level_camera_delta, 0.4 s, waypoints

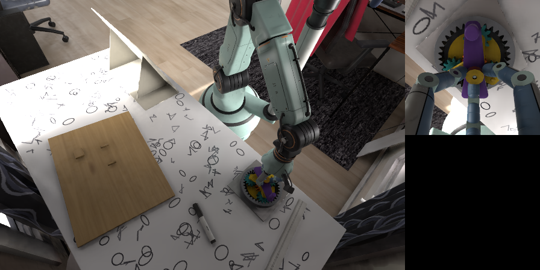R 281 674 330, 1 100 -1, -92 1 39, 21, tips 0 -17 147, 22 12 147, -11 9 145. Base. Camera 753, 7 80 59, 100 -9 0

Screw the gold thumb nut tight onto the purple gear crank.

R499500499500500500516t500490499i503503500m491504501 B500500500
